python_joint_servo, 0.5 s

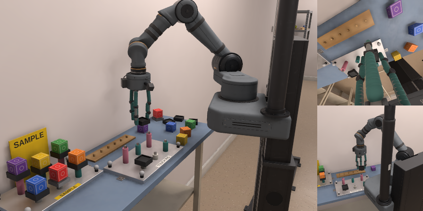R joints 67 -94 35 101 -14 50 10, 460 27 124, 0 0 -100, 8 -100 1, 57. Torso joints 793. Base. Camera 46 1133 543, 27 -92 -29, -96 -28 0
arm.servo_j([1.175, -1.647, 0.617, 1.767, -0.240, 0.880, 0.169])
arm.gripper.move(0.057)
torso.move(0.793)
base.move(0.000, 0.000, 0.000)

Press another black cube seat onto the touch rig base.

arm.servo_j([0.906, -1.631, 0.690, 1.618, -0.264, 0.968, 0.247])
arm.gripper.move(0.053)
